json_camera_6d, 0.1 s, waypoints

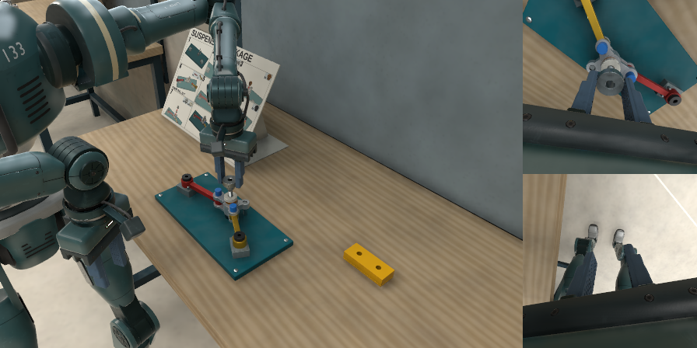R -244 155 698, 0 81 59, -33 56 -76, 38. L -69 12 954, 0 81 58, -93 -22 31, 33. Base. Camera 687, -1 -81 -59
{"right": {"position": [-0.244, 0.155, 0.698], "rotation": [0.944, 0.192, -0.268, -0.330, 0.557, -0.762], "gripper": 0.038}, "left": {"position": [-0.069, 0.012, 0.954], "rotation": [-0.378, 0.542, -0.751, -0.926, -0.218, 0.308], "gripper": 0.033}, "base": [0.000, 0.000, 0.000]}

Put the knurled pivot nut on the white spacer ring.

{"right": {"position": [-0.244, 0.154, 0.698], "rotation": [0.947, 0.188, -0.262, -0.322, 0.555, -0.767], "gripper": 0.038}, "left": {"position": [-0.069, 0.015, 0.957], "rotation": [-0.385, 0.538, -0.750, -0.923, -0.224, 0.313], "gripper": 0.000}, "base": [0.000, 0.000, 0.000]}
